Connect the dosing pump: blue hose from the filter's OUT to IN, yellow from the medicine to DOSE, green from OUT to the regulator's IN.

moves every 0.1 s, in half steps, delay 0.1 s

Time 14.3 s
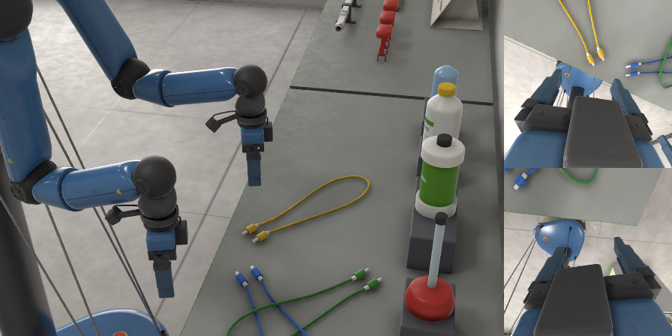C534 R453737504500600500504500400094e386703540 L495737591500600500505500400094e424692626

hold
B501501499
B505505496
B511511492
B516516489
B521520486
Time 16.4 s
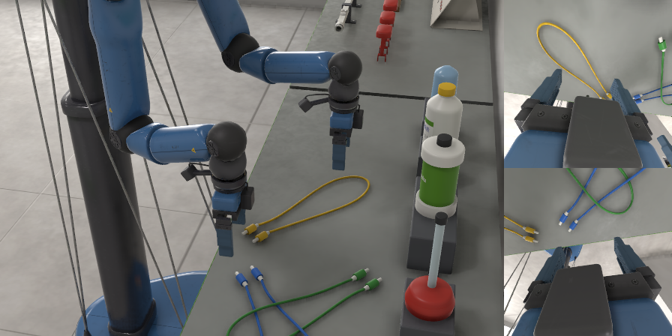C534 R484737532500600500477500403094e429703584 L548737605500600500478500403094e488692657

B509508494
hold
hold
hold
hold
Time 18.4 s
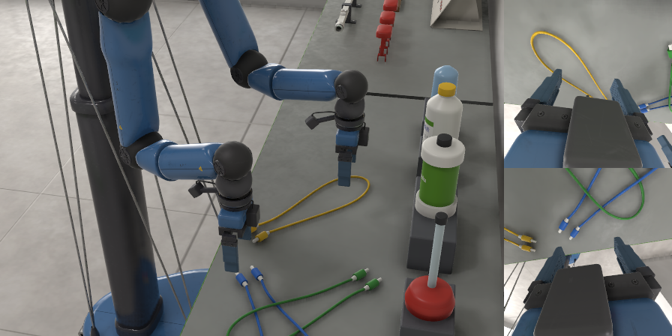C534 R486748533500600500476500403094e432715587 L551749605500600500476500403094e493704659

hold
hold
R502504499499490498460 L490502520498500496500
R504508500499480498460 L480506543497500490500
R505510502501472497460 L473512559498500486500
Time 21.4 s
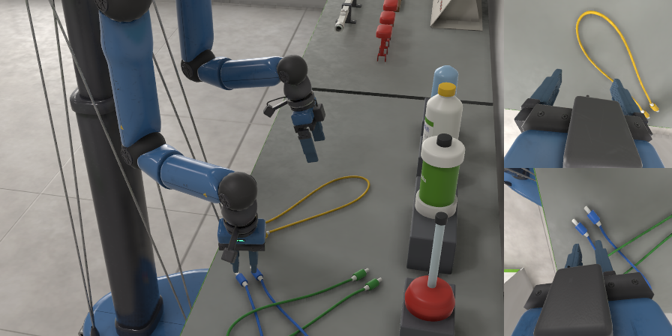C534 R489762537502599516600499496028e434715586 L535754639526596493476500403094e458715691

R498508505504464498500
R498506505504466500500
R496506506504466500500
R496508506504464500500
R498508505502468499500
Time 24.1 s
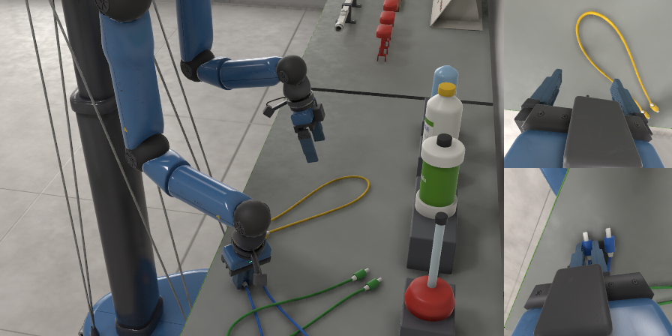C534 R487778543487596525589500546016e436715583 L535754639527596493476500403094e458715691

R500480500
R501462502497500499500
R509446505493500495500
R515440508490500489500
R515448508492500488500
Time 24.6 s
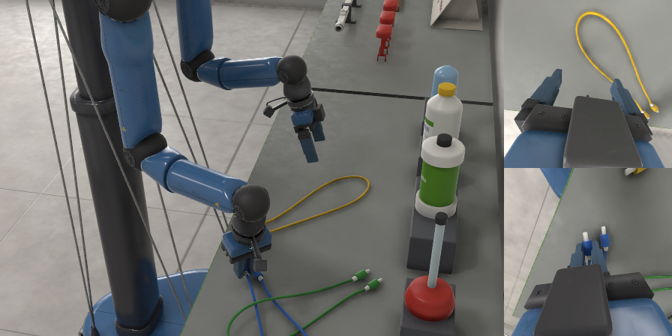C534 R488769544491597521589499546016e435715584 L535754639527596493476500403094e458715691

R512462507494500492500
R508480503
hold
hold
hold
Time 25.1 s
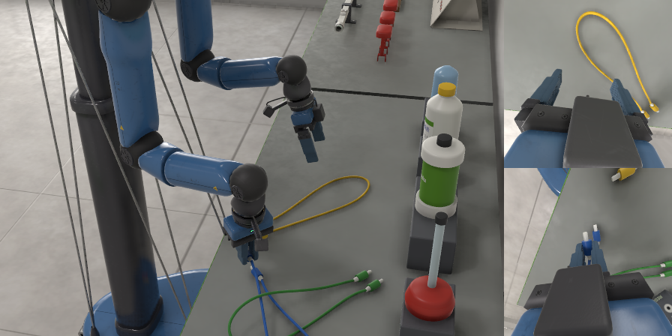C534 R490762545496598517589496546016e433715586 L535754639527596493476500403094e458715691

R518498509501510502500 L493500499500510500500
R538498519500522504500 L487500495500520500500
R553498528501530506500 L483500493500530500500
R562498532503534507500 L480500492500534500500
R565498533505536506500 L479500492500536500500
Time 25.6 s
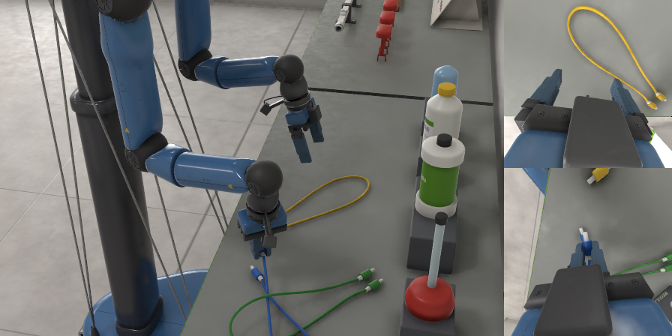C534 R499762550495598518595499530016e436715583 L532754638525596489459500409094e456714693

R567496533505536506500 L478500491500538500500
R565494533505536506500 L479500492500536500500
R564494532504536505500 L479500492501536502500
R561496531504538505500 L479500492501536502500
R558498532504538505500 L478500491500536500500
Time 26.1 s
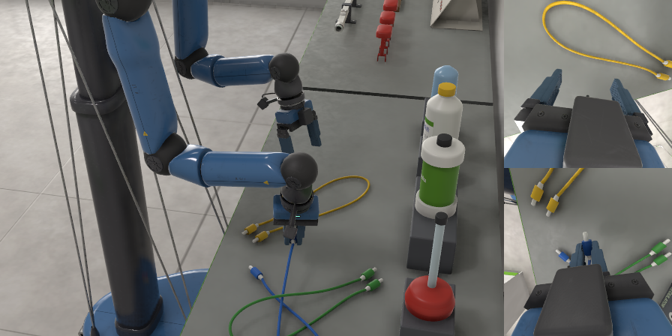C534 R517761559496597524600505495016e447714578 L526754635519596481430500428094e453714695

R554498534504536505500 L480500490498536501500
R551496533504536503500 L480500492498536501500
R547496533503538501500 L479500492500536500500
R545496534503538501500 L479500492500536500500
R541496536503538501500 L480498492500536500500
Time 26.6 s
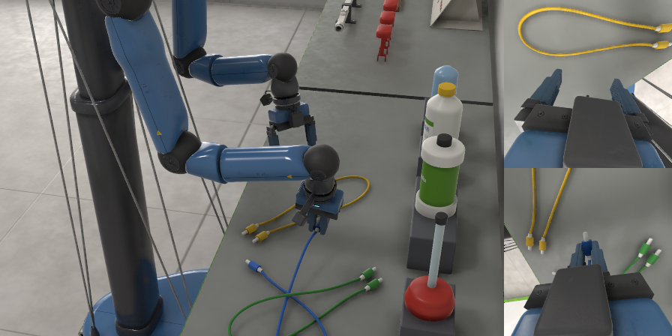C534 R532760568502596528591509461016e455712577 L520754633512596475410500457094e452714696

R539496535503538501500 L480500492500536500500
R536498534501536502500 L478500491500538500500
R536498534501536502500 L478500491500536500500
R538498533501538502500 L480500492500536500500
R539498535502538499500 L479500492501536502500
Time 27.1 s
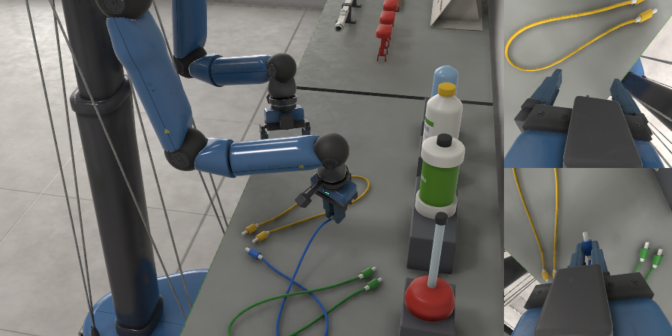C534 R542760578510596527572512431016e458711579 L515754630503596473400500491094e452714696

R539498535502538499500 L484500494500528500500
R539498535503538501500 L488500497500520500500
R539498535503536501500
R538498533501536502500 L497500499
R539498535501538502500 L500500500500502500500
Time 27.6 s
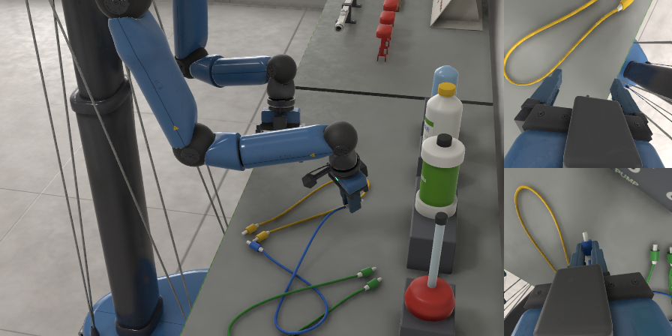C534 R553760587518596523543513411016e462710581 L511755629497596473401500511094e453714695

R537498536502538499500 L500500500
R536496534502538499500
R536496534503538501500
R536498534503536501500
R538498533502536499500
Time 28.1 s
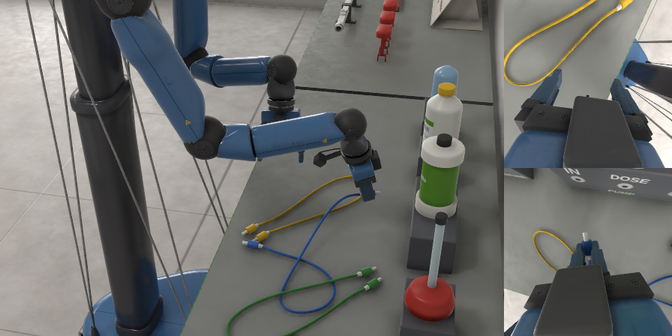C534 R564759597525595517508515401016e468708585 L511755629497596473401500512094e453714695

R539500535502538499500
R540504532502536499500
R542526522502528499500
R541544511502518499500
R529534501
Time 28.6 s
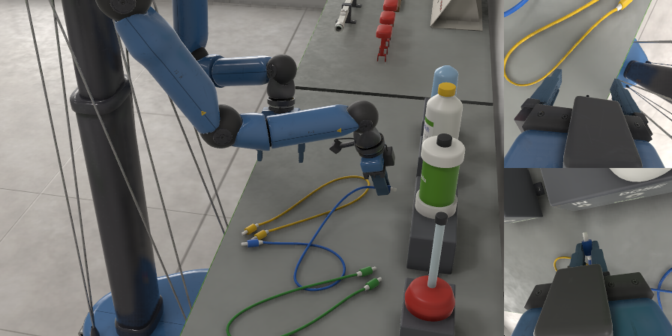C534 R575764605529595510477516404016e477704589 L511755629497596473401500512094e453714695

R513516498502502499500
hold
R499500498
hold
hold
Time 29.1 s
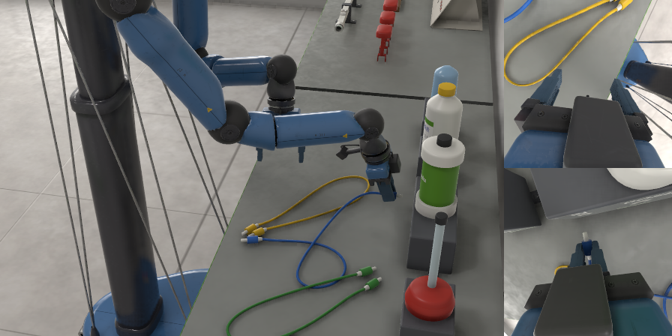C534 R578767605530595510475518405016e481702590 L511755629497596473401500512094e453714695

hold
hold
hold
hold
hold
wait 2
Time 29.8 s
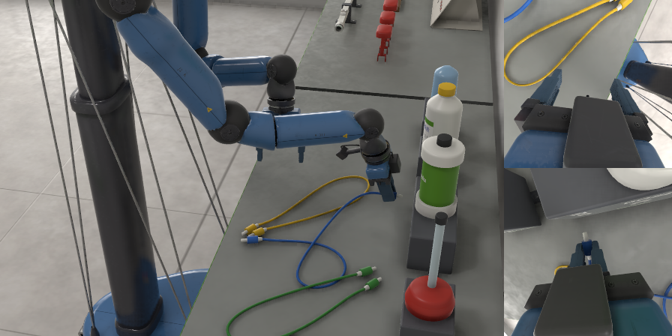C534 R578767605530595510475517405016e481702590 L511755629497596473401500512094e453714695

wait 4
R511502495
R523504487
R527502487500502500500
R526502490
R522500494
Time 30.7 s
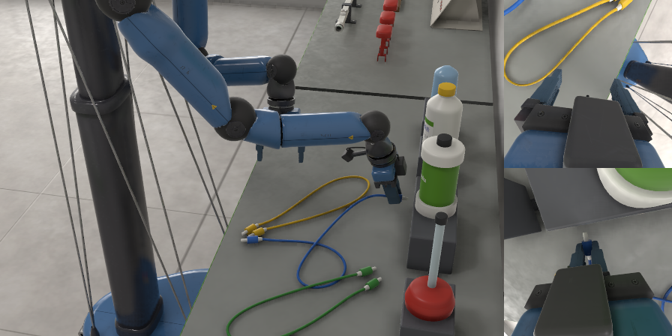C534 R582768603530595510475518405016e486699589 L511755629497596473401500512094e453714695

R518498496
R518498496
R525500492
R527502492
R527500492
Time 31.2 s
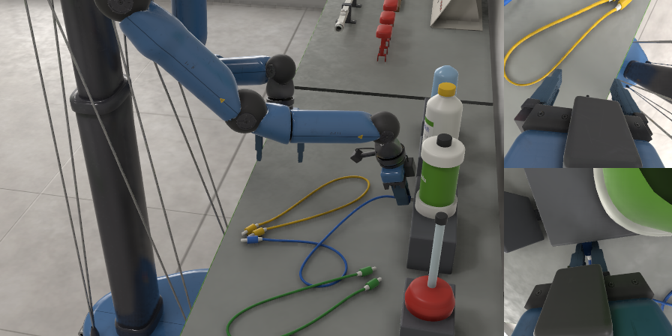C534 R586768601529595510475517405016e492694589 L511754629497596473401500512094e453714695

R523500493
R517500494
R512502497
R505502497
R500502500
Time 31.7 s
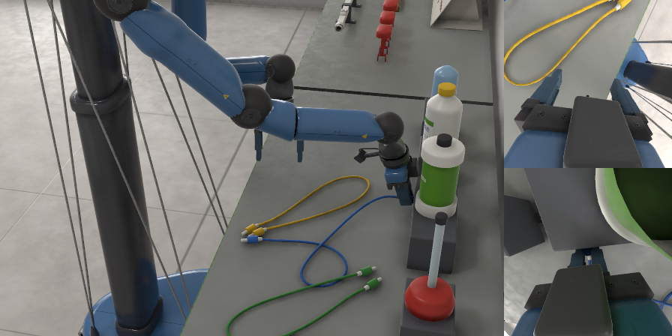C534 R588768601529595510475517405016e494693589 L510754629497596473401500512094e453714695

R496502500
hold
hold
R497500499498500501514
hold
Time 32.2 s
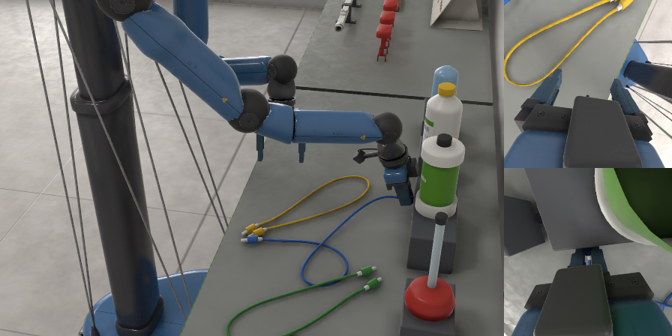C534 R588768601530595510475518405016e492694589 L511755629497596473401500512094e453714695

hold
hold
R496500500
hold
R498496501 L499500498500500500460
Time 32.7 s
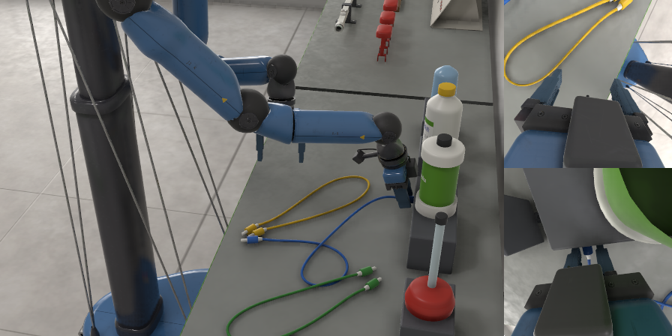C534 R587768601530595509475517405030e492694589 L511755629497596473401500512094e453714695

R495474498 L497500488500508500460
R485450492 L493500477500518500460
R474440473498500496500 L492498464500528500500
R464438453497502493500 L490498456500534500460
R459444433493502490500 L487500453500534500460
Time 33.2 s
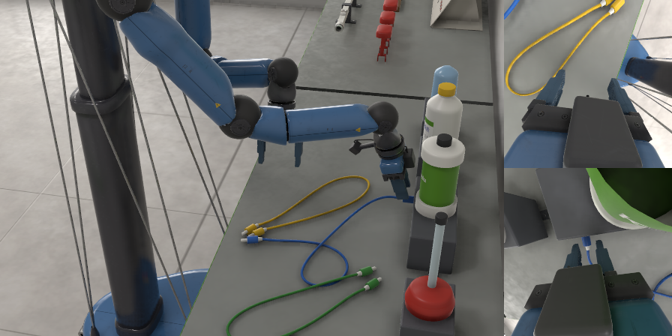C534 R584759598531595508475516405030e486699588 L510755624493596474403500524075e456714693

R458452421490502489500 L487502453498534501467
R456456417490502489500 L489502454498536501500
R456458417491502486500 L489500454500534500500
R458458416491502486500 L489500454500534500500
R457458414489502487500 L489500454500534500500
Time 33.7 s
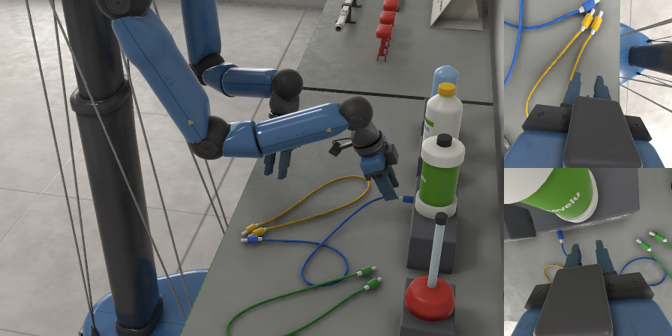C534 R572745578542591501475512404030e470708582 L507755611485596477416500555028e465714684

R455458415489502487500 L487500455500534500500
R456458417489502487500 L488498457500536500500
R457456419489502487500 L490498456500536500500
R457458419489500487500 L489500454500534500500
R457456419489500487500 L487500455498534501500
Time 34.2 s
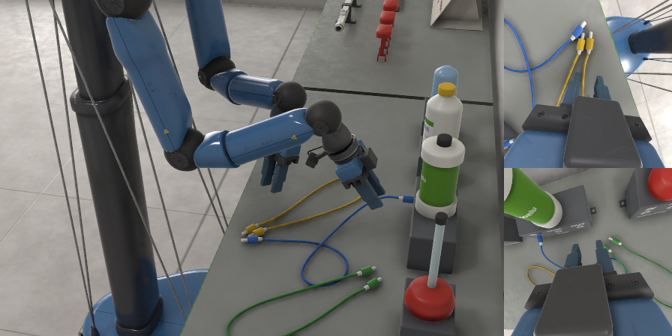C534 R560733554553585492475507404030e457712578 L504755599478596484440499580028e472713673

R456454417489502487500 L488500457498534501500
R457456419491502486500 L488500457500534500500
R460458421491502486500 L489500454499534498500
R467466436490500489500 L487508455499534498500
R475476452494500492500 L486520458500534500500
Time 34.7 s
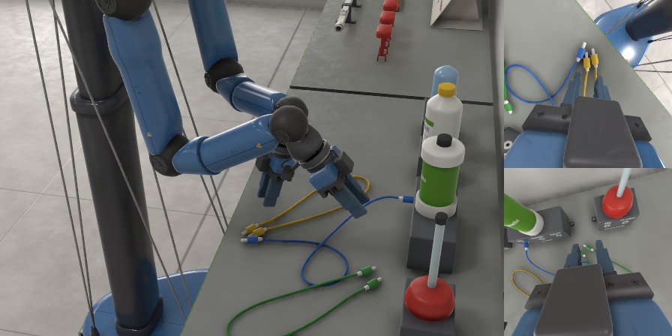C534 R549721532563576485475502403030e450713576 L500756586474596492469500595028e477709660

R486488476 L487540468500524500500
R497496493 L486554480500514500500
L490540494
L497516499497502499500
L500504500
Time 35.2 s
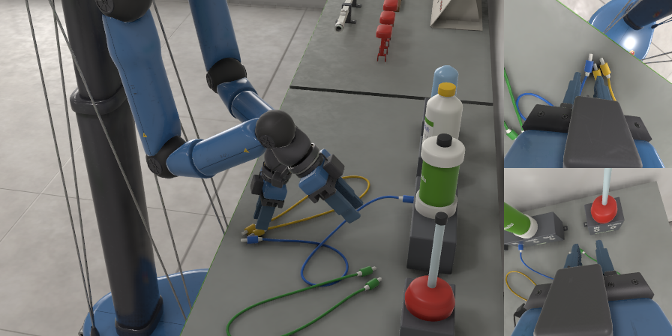C534 R545718525566573483475500403030e449713575 L497766579473596498489499599028e478705652

hold
hold
L513516496
L528534493501502502500
L525538492
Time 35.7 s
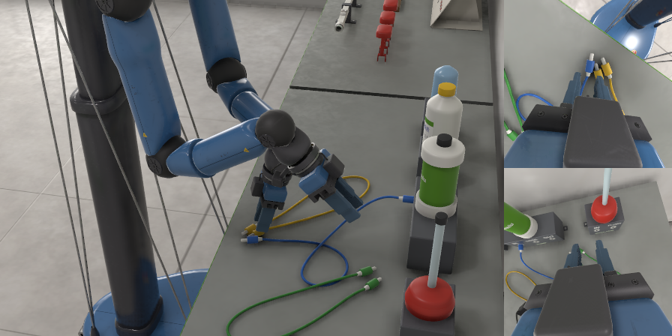C534 R545718525566573483475500403030e449713575 L498768578473596497489500599028e479705652

L513536496
L504528498
L500522500
L498516505
L496512511
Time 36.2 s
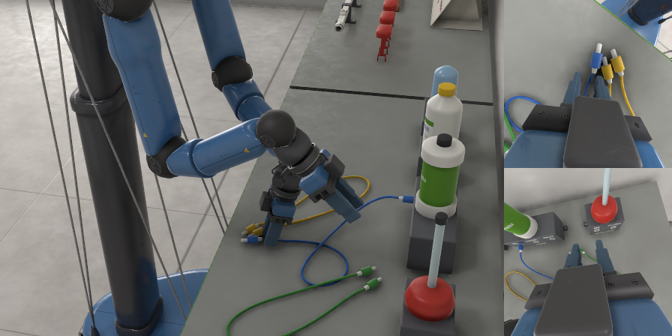C534 R545718525566573483475500403030e449713575 L502777577472596498490499600028e482702648

L493506514
L490500516
L483500506
L477500493
L473502491
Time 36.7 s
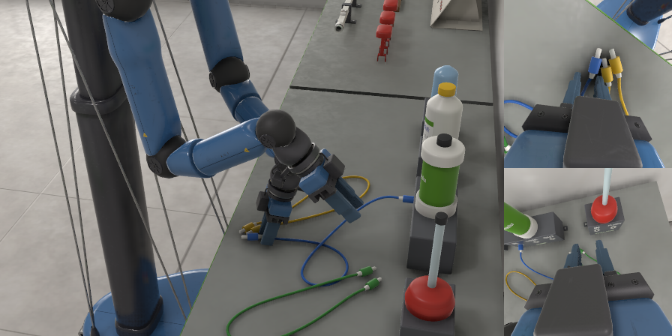C534 R545718525566573483475500403030e449713575 L499778580472596498490500600028e480704651

L472502493
L477502498
L483504501
hold
hold
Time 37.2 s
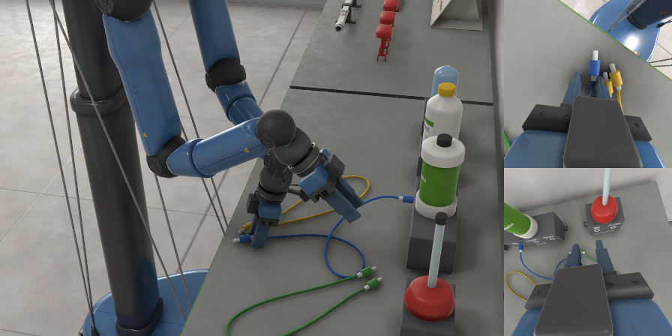C534 R545718525566573483475500403030e449713575 L494778578473596497490500599028e478705651

L496504500501500502472
hold
hold
hold
hold
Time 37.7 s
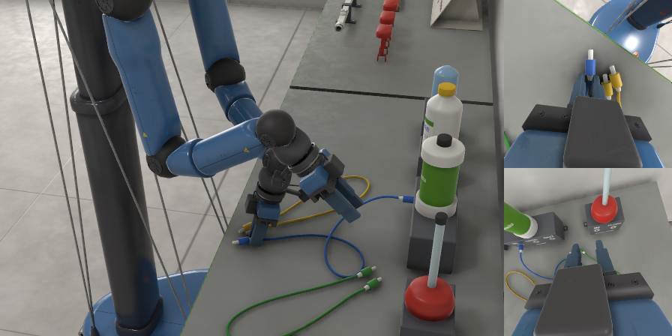C534 R545718525566573483475500403030e449713575 L493778578472596498490500599013e478705651

hold
hold
hold
L497504504500500500515
hold
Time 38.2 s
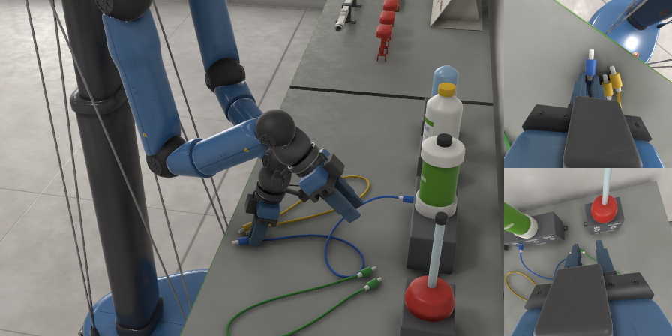C534 R545718525566573483475500403030e449713575 L493778578473596497490500599013e478705651

hold
hold
hold
hold
L500490504
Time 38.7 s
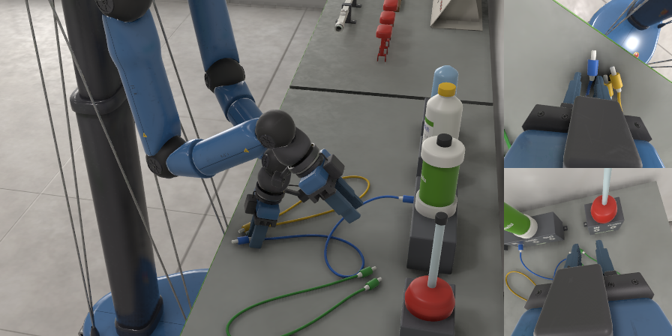C534 R545718525566573483475500403030e449713575 L493778578473596497490500600027e477705651

L504468505
L513448500
L521446501
L519458502
L512476501
